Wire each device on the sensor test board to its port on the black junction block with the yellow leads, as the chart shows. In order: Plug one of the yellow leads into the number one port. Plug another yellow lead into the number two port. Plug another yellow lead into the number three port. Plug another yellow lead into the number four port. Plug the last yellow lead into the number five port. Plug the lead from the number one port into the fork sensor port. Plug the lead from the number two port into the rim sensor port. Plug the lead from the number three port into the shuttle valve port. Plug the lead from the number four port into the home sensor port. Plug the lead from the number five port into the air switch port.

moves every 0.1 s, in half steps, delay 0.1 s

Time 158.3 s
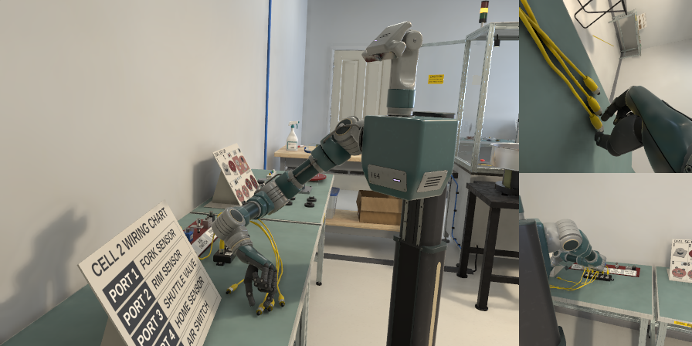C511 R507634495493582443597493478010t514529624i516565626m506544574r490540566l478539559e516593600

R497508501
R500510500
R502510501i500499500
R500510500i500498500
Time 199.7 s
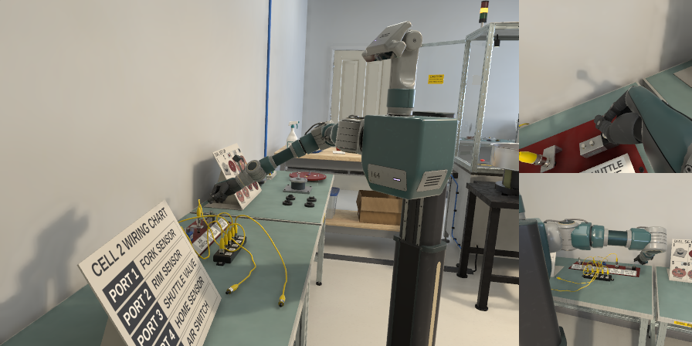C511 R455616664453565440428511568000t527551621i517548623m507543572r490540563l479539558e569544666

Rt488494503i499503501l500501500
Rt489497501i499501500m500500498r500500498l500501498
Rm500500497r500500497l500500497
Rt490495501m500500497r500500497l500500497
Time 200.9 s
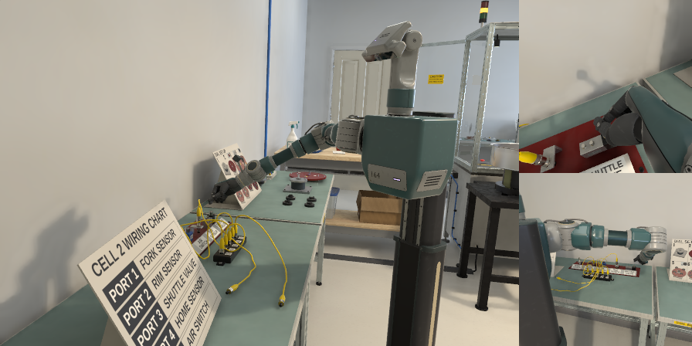C511 R455616664453565440428511568000t527549620i517548625m507544568r490541561l478540555e569544666

Rt492496501i496506501
hold
Ri495507502
Rt493496501
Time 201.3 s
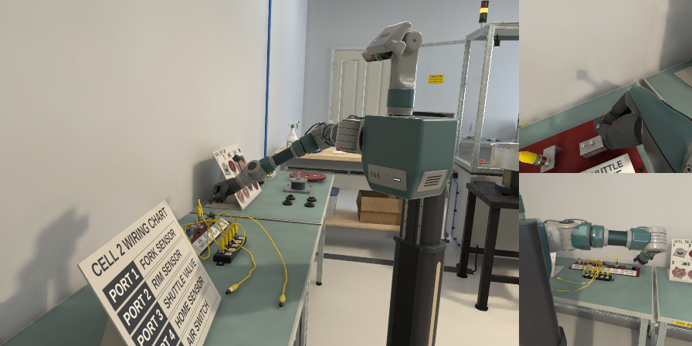C511 R455616664453565440428511568000t528547619i517546624m507544568r490541561l478540555e569544666

hold
Rt493495501
hold
hold
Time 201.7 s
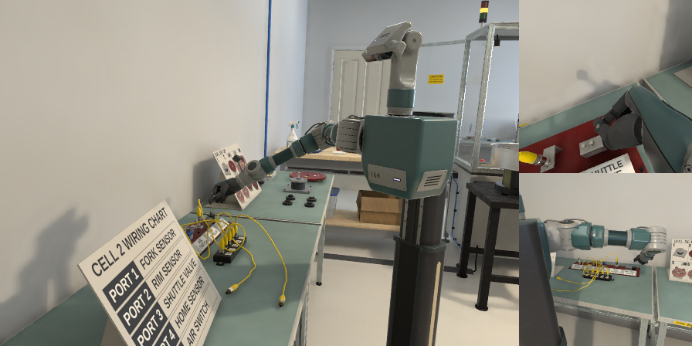C511 R455616664453565440428511568000t528547618i517547624m507544568r490541561l478540555e569544666

R501488498
R503478499502500501500
R508476503505500503500
hold
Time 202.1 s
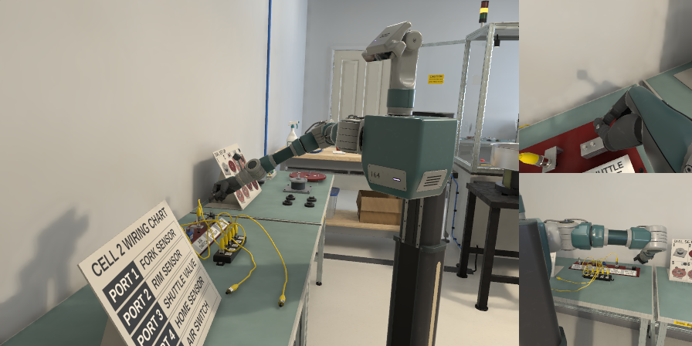C511 R456614664453565440428510568000t528546618i517547624m507544568r490541561l478540555e570542666

hold
hold
R503474495505494496500t500498500i496507501
R508444491512486493500t498492501i495509501m500500502r500500501l501500501
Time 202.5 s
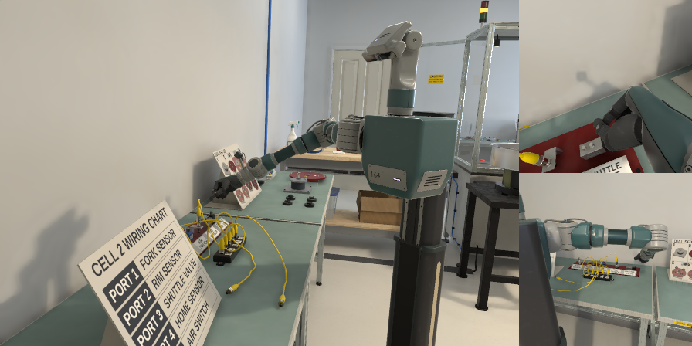C511 R456612665452565441428508569000t526545619i517550625m507544568r490541561l478540555e571541666

R507408478522474488500t497484502i495515502m500500504r500500502l500500502e492420497
R499384464531460482500t493481503i495518503m500500506e484414492
R481386440539446475500t494487502r500500502l500500502e464428486
R464404423545436474500t495494502i497508500r500500502l500500502e441458484
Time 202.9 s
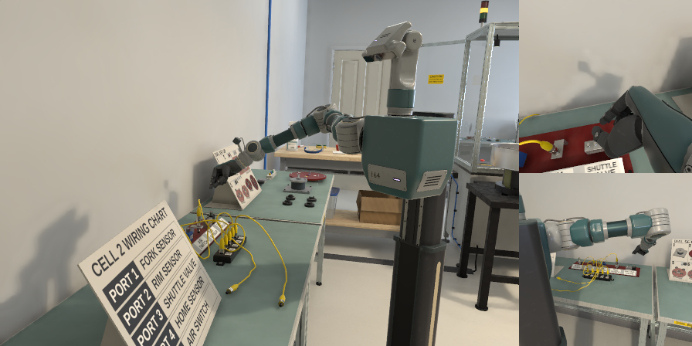C511 R458596661468577445417506556007t523531621i515561628m507543572r490541562l478540557e570525665

R450426411547432478500t497499501i499503499
R443444407548432483500t498501501i499502498r500500502
R442462401549430491500t498501501i499503499l501499501
R440478400548428495500t499501501i500502498r500499501
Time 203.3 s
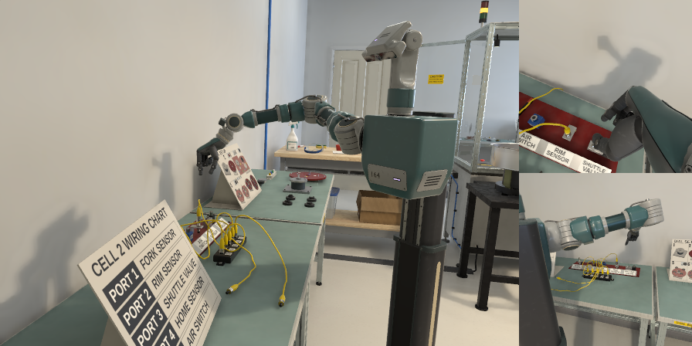C511 R450580645504595469401508514015t517525623i514567628m507544574r490541565l478540559e555519662

R436502400545428500500t499501501i500500499r500499501
R431524399543428504500
R429544400541426510500t499501500
R426556403540426516500
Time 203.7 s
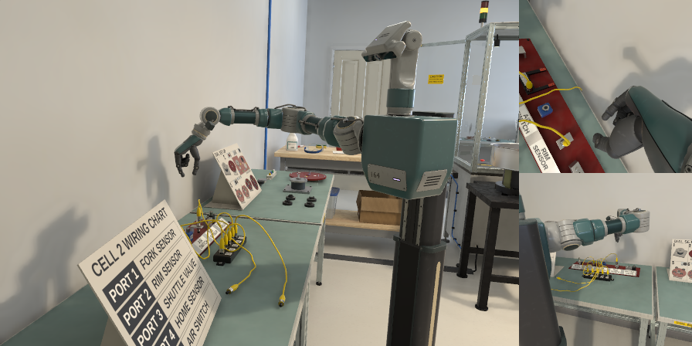C511 R438579629512599502405512471015t516526624i514567626m507544574r490540566l479539560e533531654

R429568407536426518500
R433580412532428520500
R442598427527438522500
R452614448520452520500
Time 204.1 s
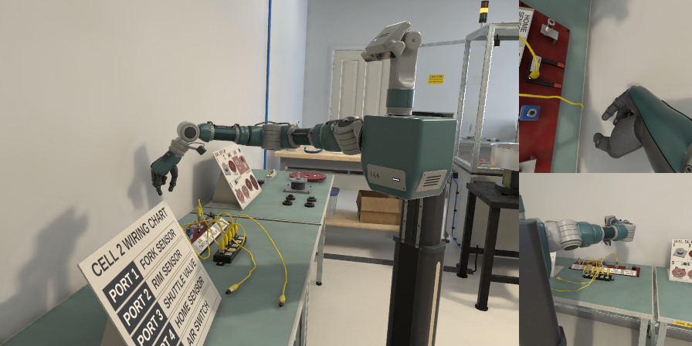C511 R420594608489594533435518426014t516527624i515567626m507544574r490540566l479539560e516547639

R469616471514466516500
R479606484510478511500
R490582494507488507500
R496558495504492505500t500501501
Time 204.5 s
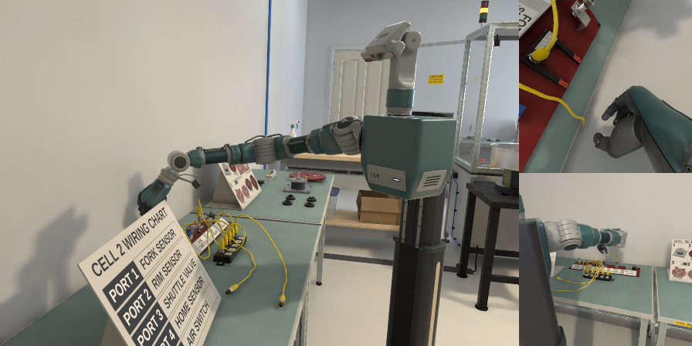C511 R410618600470587538456522413014t515527624i515567626m507544574r490540566l479539560e511558630

R500528500
R503508499
hold
hold
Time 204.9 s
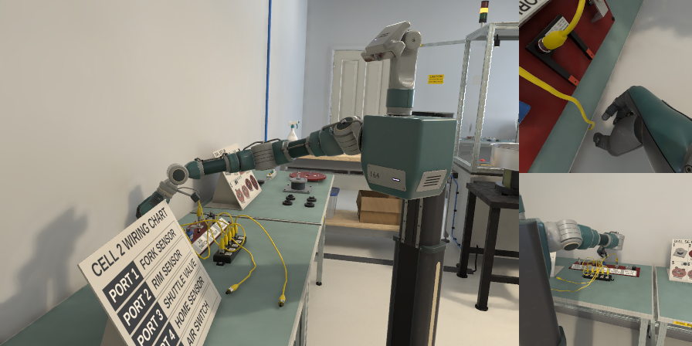C511 R409626599466586538458523412013t516528625i515567626m507544574r490540566l479539560e510561627

hold
hold
R504498500
R506496502
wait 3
